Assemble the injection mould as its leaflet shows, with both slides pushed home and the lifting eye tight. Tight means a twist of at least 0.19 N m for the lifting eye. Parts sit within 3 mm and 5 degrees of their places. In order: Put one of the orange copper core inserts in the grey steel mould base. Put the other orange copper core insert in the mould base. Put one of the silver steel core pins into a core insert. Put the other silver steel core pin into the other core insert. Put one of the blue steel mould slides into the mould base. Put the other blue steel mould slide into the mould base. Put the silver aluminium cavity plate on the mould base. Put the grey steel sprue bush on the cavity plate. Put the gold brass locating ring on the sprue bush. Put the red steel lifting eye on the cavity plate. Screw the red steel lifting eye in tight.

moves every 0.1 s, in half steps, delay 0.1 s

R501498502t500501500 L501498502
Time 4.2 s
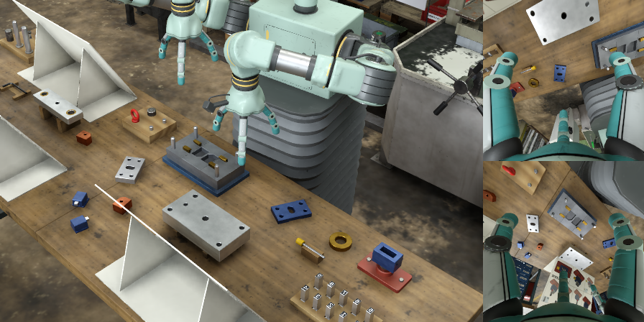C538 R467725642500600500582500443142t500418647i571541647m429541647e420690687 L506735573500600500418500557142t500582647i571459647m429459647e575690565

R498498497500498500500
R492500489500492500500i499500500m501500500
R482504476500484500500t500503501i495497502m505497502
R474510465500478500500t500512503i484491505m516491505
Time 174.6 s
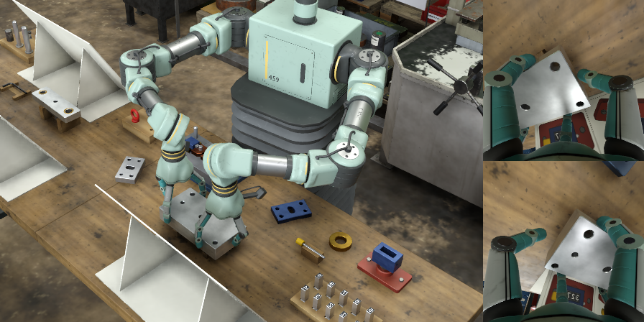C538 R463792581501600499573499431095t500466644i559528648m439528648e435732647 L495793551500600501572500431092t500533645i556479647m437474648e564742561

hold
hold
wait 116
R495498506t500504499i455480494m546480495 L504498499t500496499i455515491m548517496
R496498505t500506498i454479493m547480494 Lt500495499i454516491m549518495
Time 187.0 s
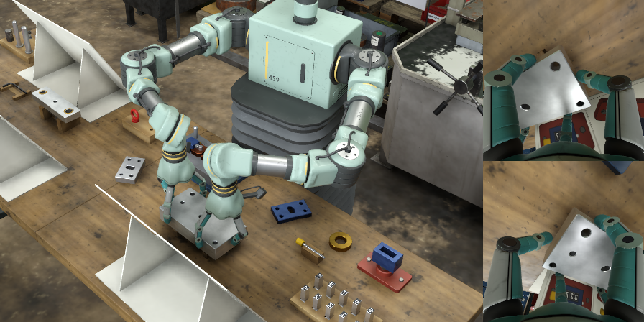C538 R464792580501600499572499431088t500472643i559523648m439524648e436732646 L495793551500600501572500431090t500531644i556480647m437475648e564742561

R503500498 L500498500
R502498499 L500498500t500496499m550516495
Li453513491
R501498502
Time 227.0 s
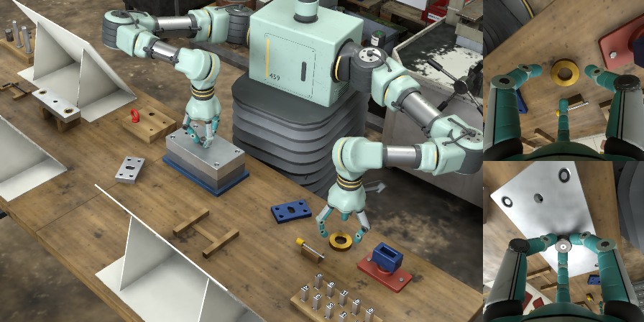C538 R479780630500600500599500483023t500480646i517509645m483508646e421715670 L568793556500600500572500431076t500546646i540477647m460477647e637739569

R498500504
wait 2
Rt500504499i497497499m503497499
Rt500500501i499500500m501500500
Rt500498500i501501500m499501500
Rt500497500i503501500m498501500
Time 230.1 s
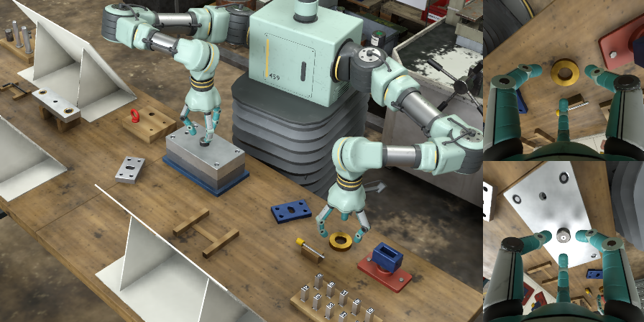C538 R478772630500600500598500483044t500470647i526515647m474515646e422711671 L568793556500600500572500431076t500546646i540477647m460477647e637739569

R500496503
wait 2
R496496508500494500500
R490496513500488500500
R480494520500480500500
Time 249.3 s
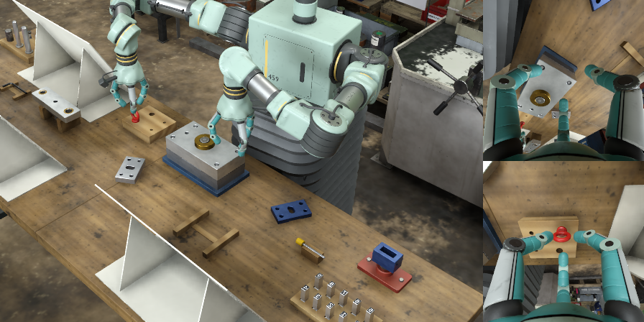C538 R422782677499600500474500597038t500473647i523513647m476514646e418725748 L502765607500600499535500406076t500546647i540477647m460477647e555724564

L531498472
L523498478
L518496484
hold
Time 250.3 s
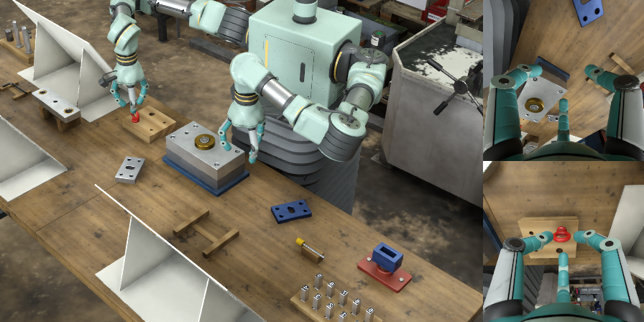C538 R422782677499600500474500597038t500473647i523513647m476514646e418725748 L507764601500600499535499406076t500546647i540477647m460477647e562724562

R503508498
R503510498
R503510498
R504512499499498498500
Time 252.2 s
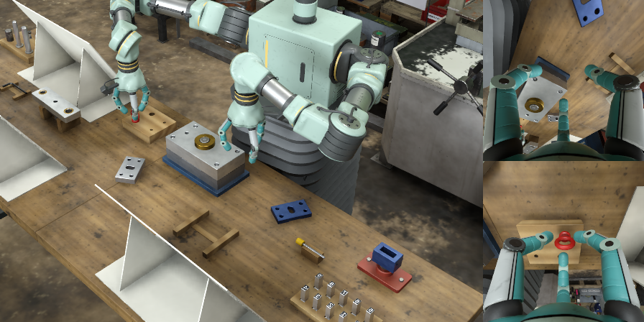C538 R423788676500600500473500596038t500473647i523513647m476514646e418726747 L507764601500600499535499406076t500546647i540477647m460477647e562724562

hold
R502498503500498500500t500502500i498499500m501500500
R501498504t500505498i494497498m505497498
Rt500504500i497498500m502499500
Rt500505500i496498500m503498500
R501496502i497498501m502499501
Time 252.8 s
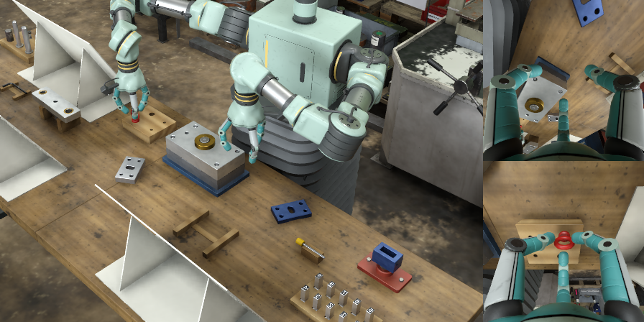C538 R422788677500600500472500596031t500477646i520511646m479512646e418726747 L507764601500600499535499406076t500546647i540477647m460477647e562724562

Rt500505500i496498500m503498500
Rt500505500i496497500m503498500
Rt500505500i496497500m504498500
Rt500505500i496498500
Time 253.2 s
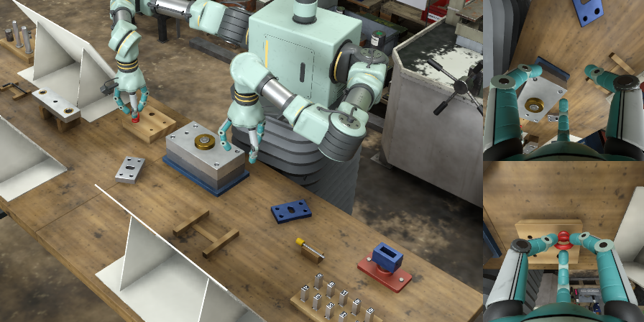C538 R422788677500600500472500596021t500483646i516509647m482510646e418726747 L507764601500600499535499406076t500546647i540477647m460477647e562724562

Rt500505500i495498500m504498500
Rt500505500i495498500m504498500
Rt500505500i495497500m504498500
Rt500499500i497498500m499500500
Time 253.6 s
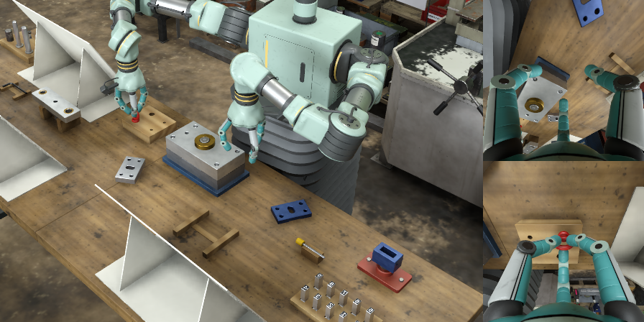C538 R422788677500600500472500596012t500488647i511507647m486509647e418726747 L507764601500600499535499406076t500546647i540477647m460477647e562724562

Rt500503498i495497497m505497497
Rt500508496i491495494m511493494
Rt500509496i489494493m512493494
Rt500506497i493498496m509494495
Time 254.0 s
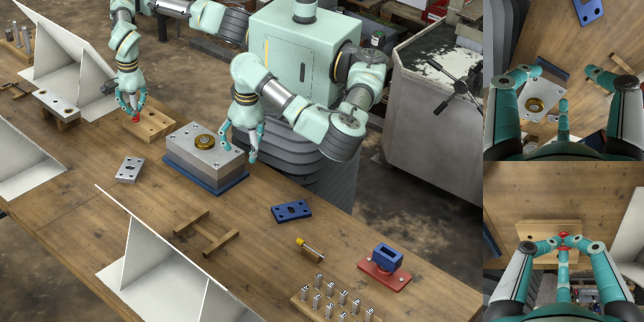C538 R422788677500600500472500596006t500491646i508503645m487508646e418726747 L507764601500600499535499406076t500546647i540477647m460477647e562724562

hold
Ri494500497
hold
hold
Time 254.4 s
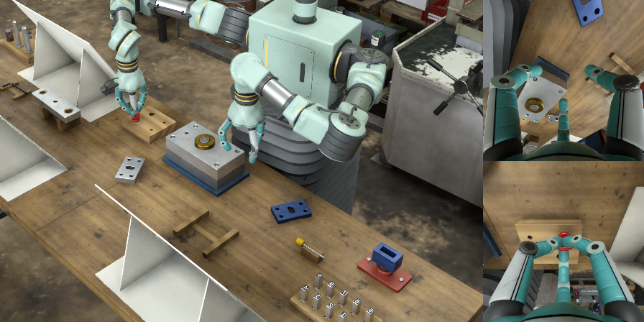C538 R422788677500600500472500596006t500491646i507503645m487508646e418726747 L507764601500600499535499406076t500546647i540477647m460477647e562724562

R503494500
R503492500
R503488500
R503486500i494501498m509493495
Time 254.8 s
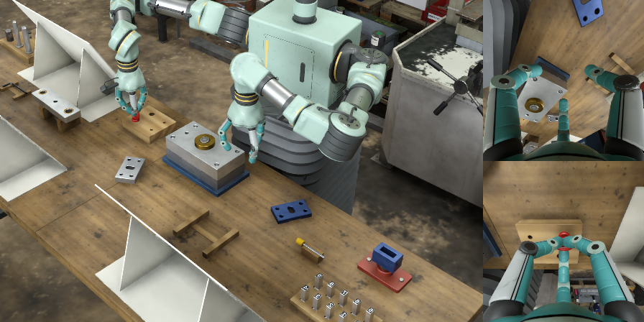C538 R422787677500600500472500596006t500491645i507503645m487508646e418726747 L507764601500600499535499406076t500546647i540477647m460477647e562724562

R503482500
R503480500
R503478500
R503478500t500506497i492500497m510491494
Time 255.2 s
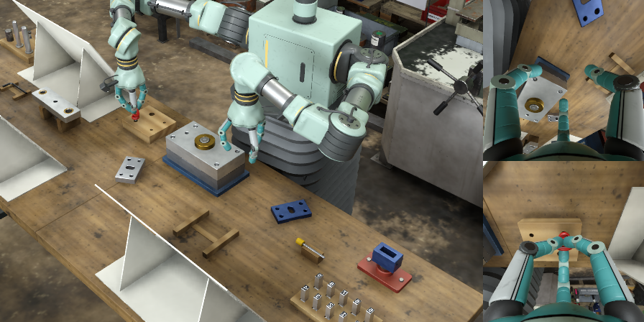C538 R422785677500600500472500596006t500491645i507503645m487508646e418726747 L507764601500600499535499406076t500546647i540477647m460477647e562724562

R503478500i491499496m512491493
R503478500t500508496i490499495m513490492
R503478500
R503478500
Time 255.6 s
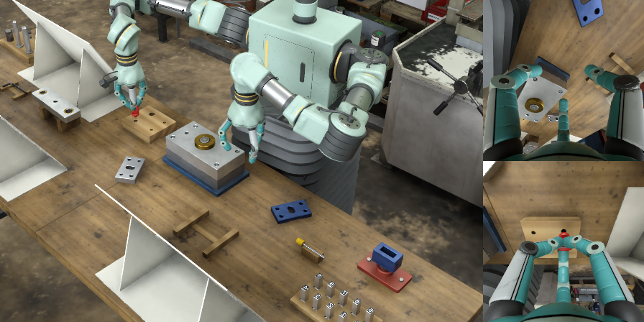C538 R422781676500600500472500596005t500492645i507503645m486508646e418725747 L507764601500600499535499406076t500546647i540477647m460477647e562724562

R504480502
R504482502
R504486502
hold
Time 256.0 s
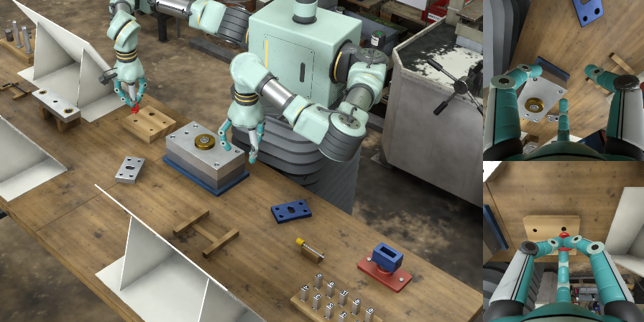C538 R422779677500600500472500596005t500492645i507503645m486508646e418724747 L507764601500600499535499406076t500546647i540477647m460477647e562724562

R503494500
Ri491500496m514490491
hold
hold
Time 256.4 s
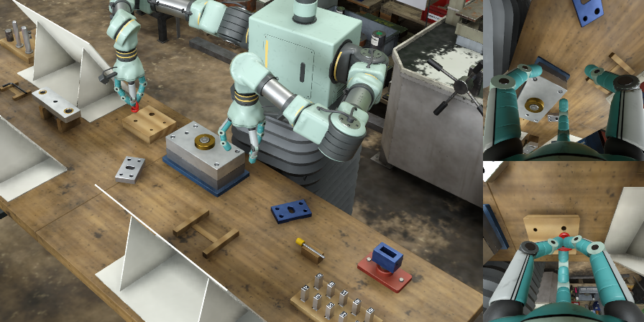C538 R422779677500600500472500596005t500492645i507503645m487508646e418724747 L507764601500600499535499406076t500546647i540477647m460477647e562724562

R506492498500494500500
R509486496500488500500
R514480492500480500500
R519476488501474502500
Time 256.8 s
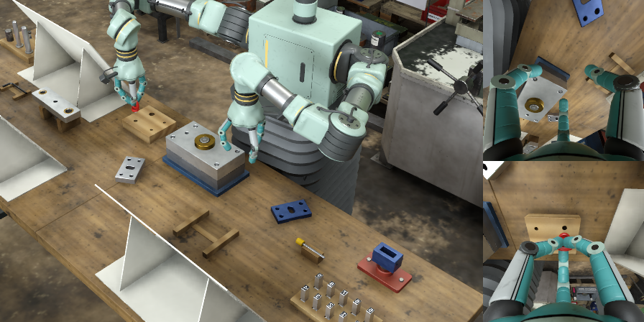C538 R423777676501600500467500594005t500492645i507503645m487508646e418723746 L507764601500600499535499406076t500546647i540477647m460477647e562724562

R522470486501466502500
R525466484501460502500
R528464484500456500500i492501497
R528466484500454500500
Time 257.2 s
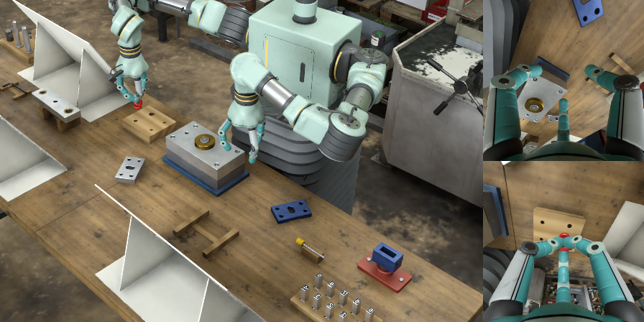C538 R427773673500600500448500585005t500492645i507503645m487508646e417719742 L507764601500600499535499406076t500546647i540477647m460477647e562724562

R530468483500454500500
R528472481500454500500
R530476483500454500500
R530480483500454500500
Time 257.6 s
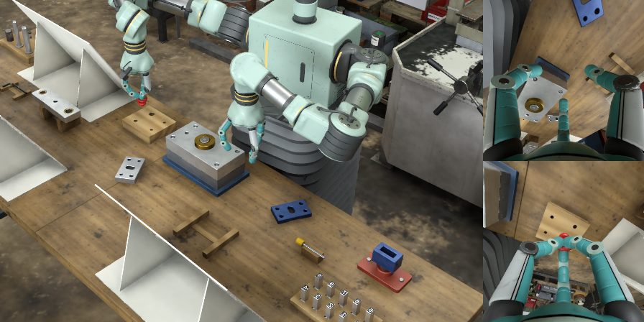C538 R431768670500600500427499568005t500492645i507504645m487508646e416715738 L507764601500600499535499406076t500546647i540477647m460477647e562724562

R528484484500456500500
R527488482500456500500
R527492482500454500500e497476472
R527492482500454500500
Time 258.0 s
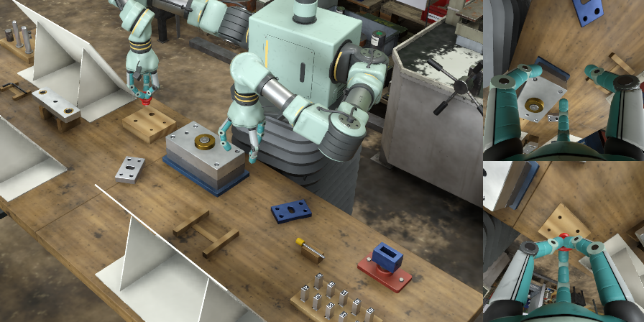C538 R435767667500600500412499547005t500492645i507504645m487508646e416712734 L507764601500600499535499406076t500546647i540477647m460477647e562724562

R525492484500454500500
R525490484502454499500
R524490482502454499500 L503498500501500502500
R526490481500454500500 L503498500
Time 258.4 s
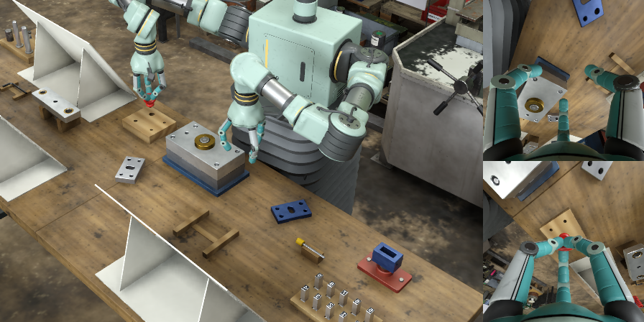C538 R439766664500600501402499522005t500492645i507504645m487508646e416708730 L507764601500600499535500406076t500546647i540477647m460477647e562724562

R526492481500454500500
R524492482500454500500
R522492483500454500500
R524492482500456500500
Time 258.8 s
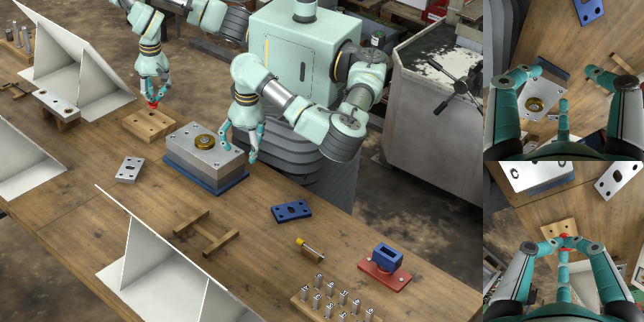C538 R442765661499600501400499495005t500492645i507504645m487508646e415706725 L507764601499600500535500406076t500546647i540477647m460477647e562724561

R524494482500456500500
R526494481500456500500e503478468
R526494481500454500500t499507496m515490490
R526494481500454500500
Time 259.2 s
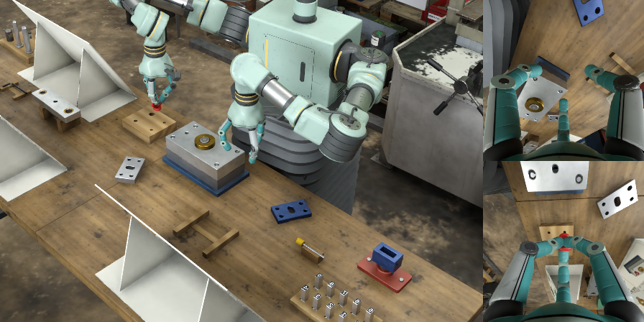C538 R446764658499600501405500470005t500492645i507504645m487508646e416702720 L507764601500600500535500406076t500546647i540477647m460477647e562724561

R526494481500454500500
R526496481502454499500
R527496482502454499500
R528496481500454500500
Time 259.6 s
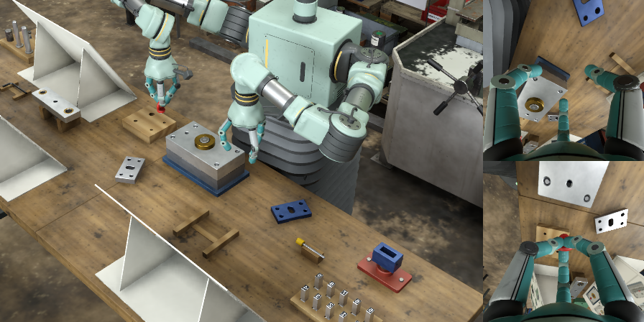C538 R450764654499600501416500445005t500492645i507504645m487508645e416700715 L507764601500600500535500406076t500546647i540477647m460477647e562724562

R528496481500454500500
R530496480500454500500
R530498480501454502500
R533498480501456502500
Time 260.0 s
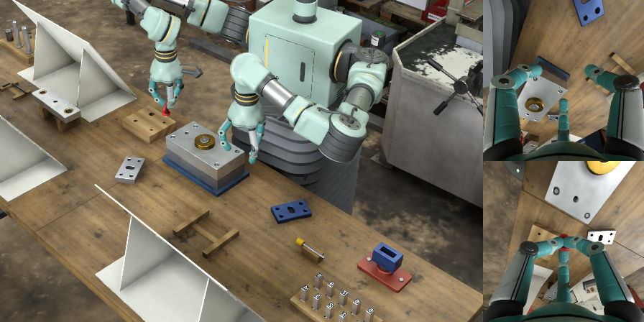C538 R454764651499600501434500425005t500492645i507504645m487508645e417698709 L507764601500600500535500406076t500546647i540477647m460477647e562724562

R537498480500456500500
R543498480500454500500
R544502479500454500500
R546504481500454500500
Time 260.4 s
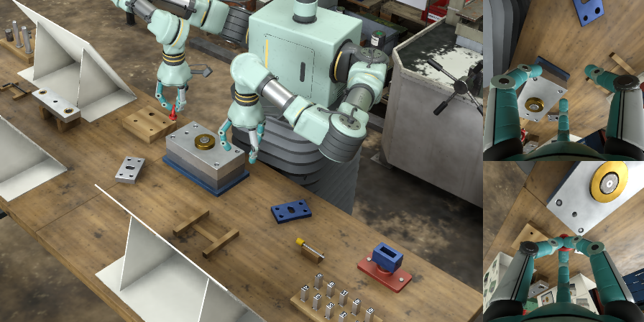C538 R460764647498600501456500410005t500492645i507504645m487508645e418696701 L507764601500600500535500406076t500546647i540477647m460477647e562724562

R541508482500454500500e514488452
R536508485500456500500
R526514491500458500500
R517516492500464500500t499506497i492501497m515491491
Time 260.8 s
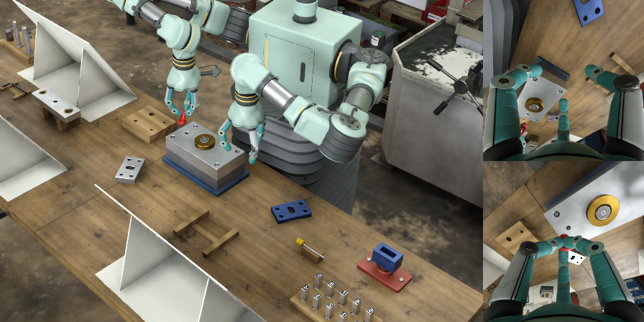C538 R466766645498600501480501402005t500492645i507504645m487508645e420694694 L507764601500600500535500406076t500546647i540477647m460477647e562724562

R509516496500472500500t499506497
R506514498500480500500t499506497
Rt499506496
R503502500498494501500
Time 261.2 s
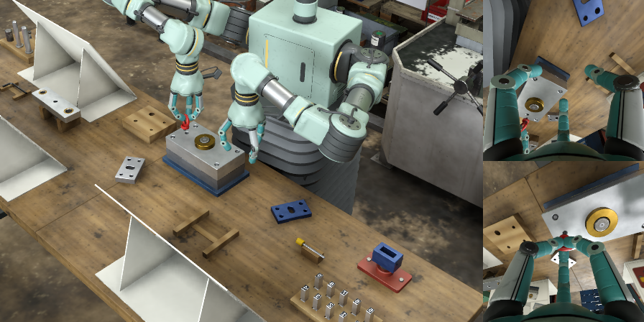C538 R467769644498600501494501400005t500492645i507504645m487508645e420695692 L507764601500600500535500406076t500546647i540477647m460477647e562724562

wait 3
R503498500
hold
R506498501
R506498501
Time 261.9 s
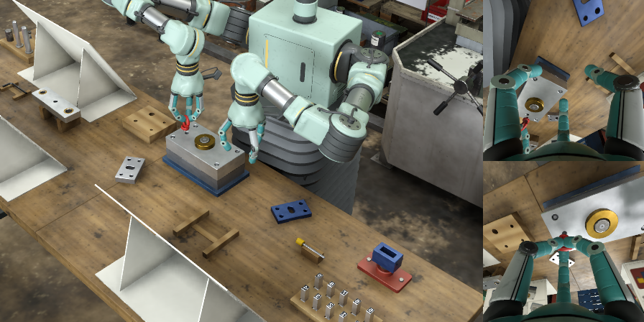C538 R467769644497600500495500400005t500492645i507504645m487508645e420695692 L507764601500600500535500406076t500546647i540477647m460477647e562724562

R508500501
R508502501
R508504501
R506504501
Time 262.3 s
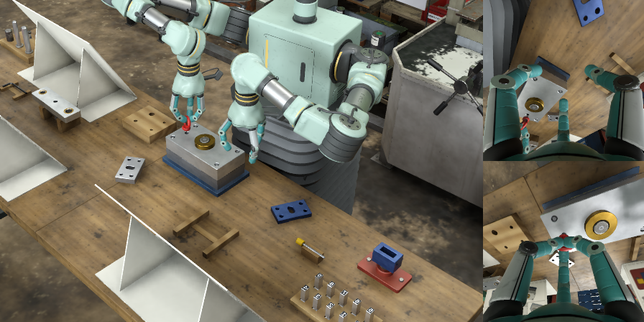C538 R468770644497600500495500400005t500492645i507504645m487508645e420695691 L507764601499600500535500406076t500546647i540477647m460477647e562724562

R504504502
R504504502t499506497
R504504502
R503502500
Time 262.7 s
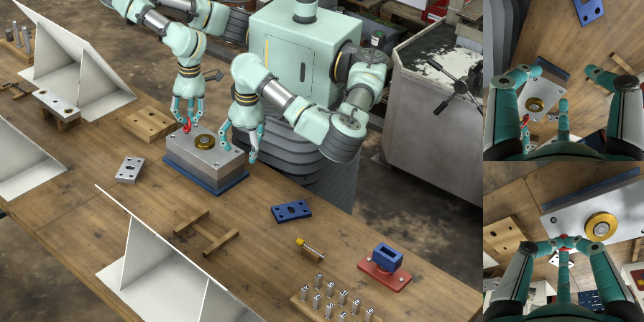C538 R468771644497600500495500400005t500492645i507504645m487508645e420696690 L507764601500600500535500406076t500546647i540477647m460477647e562724562

hold
hold
hold
R502500503
hold
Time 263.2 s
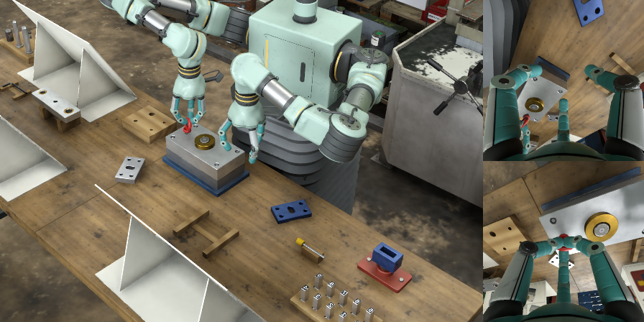C538 R468771643497600500495500400005t500492645i507504645m487508645e420696690 L507764601499600500535500406076t500546647i540477647m460477647e562724562

R502502503
R502504503
R501506502
R501506502
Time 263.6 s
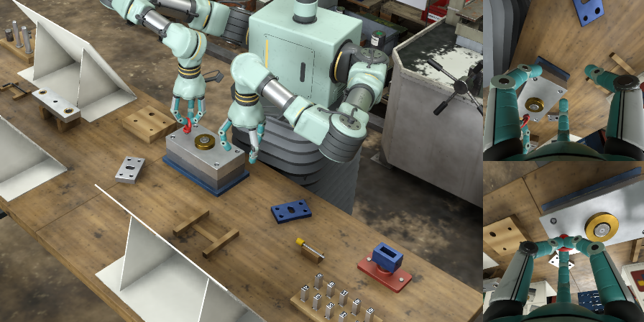C538 R468772644497600500495500400004t500492645i507504645m487508645e420696690 L507764601499600500535500406076t500546647i540477647m460477647e562724562

hold
Rt500506497i491493493m508495496
Rt500506497
Rt500498503i501498502m493505505
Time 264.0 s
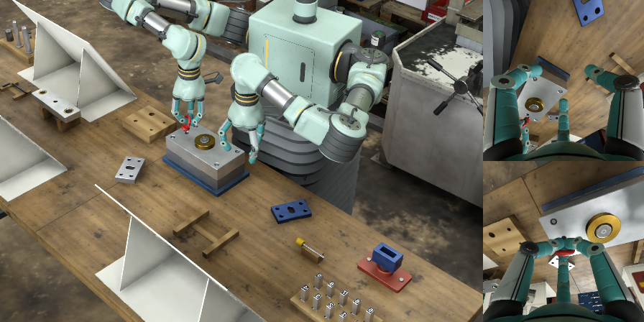C538 R468773644497600500495500400000t500494644i505505645m493504642e420697690 L507764601500600500535500406076t500546647i540477647m460477647e562724562

Rt500500502i500498502m493505504
Rt500502501i499498501
R501498502502500499500t500501499i498499499m501499500
R501498502503500498500t500505497i493496495m508495497
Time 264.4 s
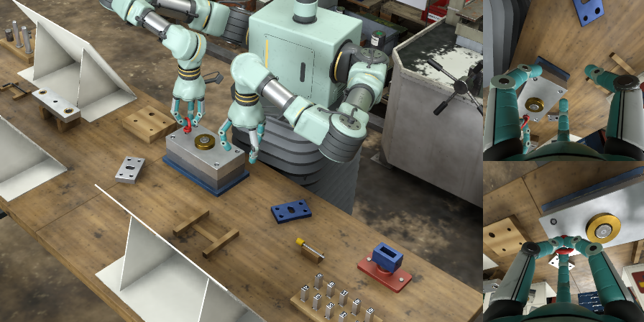C538 R468773644497600500495500400005t500493647i506504647m486508646e420697690 L507764601499600500535500406076t500546647i540477647m460477647e562724562

R501498502506500495500t500508495i488493492m513492493
R503496500508500494500t500510494i487492491m514492492
R502496499511500492500
R502496499514500489500
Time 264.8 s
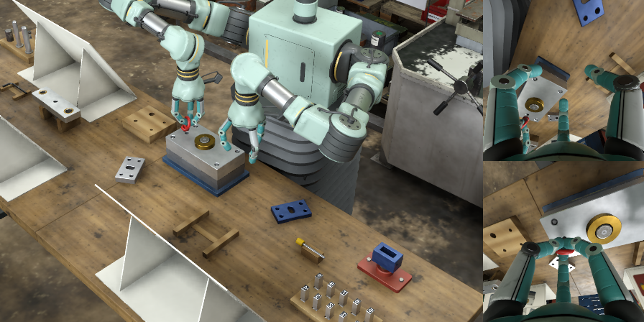C538 R468773644500600504495504400000t500494645i504504646m492504644e420698689 L507764601499600500535500406076t500546647i540477647m460477647e562724562

R499496498516500488500
R499496498516500485500t500500502i500498501m496503503
R499496498516500485500t500499500i499497499m499501501
R500498497516500485500t500504497i493494495m505497497
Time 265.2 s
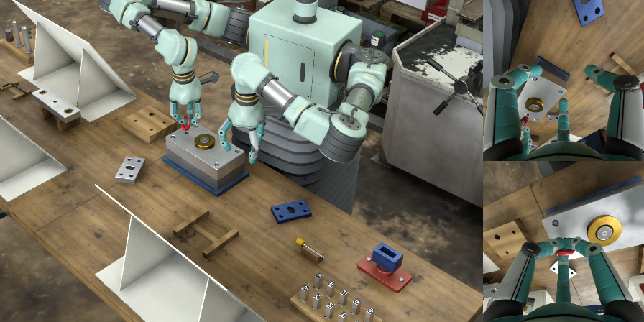C538 R468772644508599513495513401000t500493647i505505647m491505645e419699688 L507764601499600500535500406076t500546647i540477647m460477647e562724562

R500498497518500487500t500509494i488491491m511493493
R500498497518500487500i488492491m511494493
R499498498516500488500
R499498498514502489500e495528486
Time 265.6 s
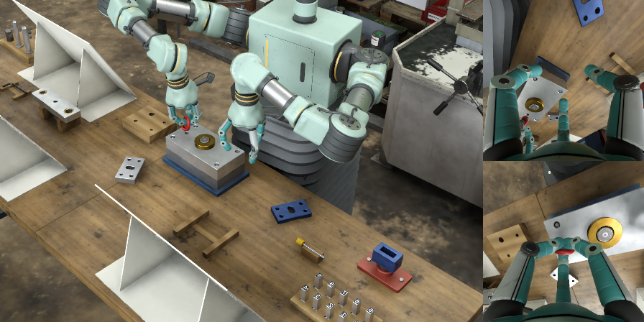C538 R467772643516596523497523403000t500493645i504504645m493504644e419701686 L507764601499600500535500406076t500546647i540477647m460477647e562724562

R498498501510502493500
hold
R501498502502500499500
R503498500
